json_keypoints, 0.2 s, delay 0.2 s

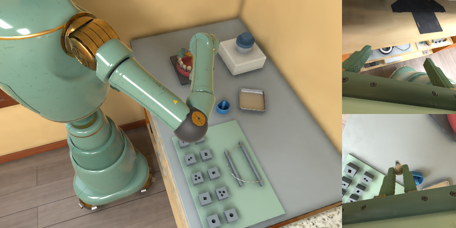R 321 -382 1020, 0 1 -100, 95 30 0, 16. L 267 32 803, 32 -69 -65, -86 -51 11, 110. Base. Camera -229 -713 1787, 42 36 -83, 64 -77 -1
{"right": {"points": [321.6, -383.9, 1140.3, 304.0, -387.6, 1020.3, 338.7, -376.7, 1020.4]}, "left": {"points": [228.5, 114.6, 881.6, 211.6, -0.7, 810.6, 322.9, 65.0, 796.4]}, "base": [0.0, 0.0, 0.000]}

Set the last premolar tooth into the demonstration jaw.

{"right": {"points": [391.4, -314.2, 1138.3, 382.4, -312.5, 1018.3, 402.3, -310.5, 1018.5]}, "left": {"points": [228.5, 114.8, 881.6, 211.6, -0.6, 810.7, 322.9, 65.1, 796.5]}, "base": [0.0, -0.1, 0.000]}
